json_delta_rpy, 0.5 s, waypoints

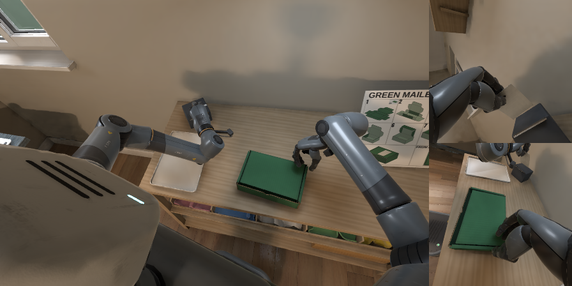R 549 -139 915, -29 -17 -94, 30 92 -26, 26, tips 17 26 124, 25 68 125, 6 68 125, -13 40 67. L 630 344 954, 55 64 -54, -36 -40 -84, 0, tips 17 -43 122, 24 -56 124, 6 -54 124, -13 -42 57. Base. Camera 112 -113 1649, 45 36 -82, 44 -89 -15

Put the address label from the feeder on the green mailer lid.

{"right": {"position": {"x": -0.4, "y": -0.5, "z": -1.1}, "thumb": {"thumb_x": 0.1, "thumb_y": -0.2, "thumb_z": 0.0}, "index": {"index_x": -0.3, "index_y": 0.3, "index_z": 0.2}, "middle": {"middle_x": 0.0, "middle_y": 0.0, "middle_z": 0.3}, "ring": {"ring_x": 0.0, "ring_y": 0.2, "ring_z": 0.7}}, "left": {"position": {"x": -9.0, "y": -49.2, "z": 20.0}, "rotation": {"roll": 3.1, "pitch": 3.7, "yaw": -6.3}, "thumb": {"thumb_x": 1.0, "thumb_y": -8.3, "thumb_z": -2.8}, "index": {"index_x": -0.8, "index_y": 4.9, "index_z": -1.3}, "middle": {"middle_x": 0.0, "middle_y": 4.6, "middle_z": -2.1}, "ring": {"ring_x": 0.2, "ring_y": 0.8, "ring_z": 0.6}}, "base": {"forward": 0.0, "left": 0.0, "turn_left": 0.1}}
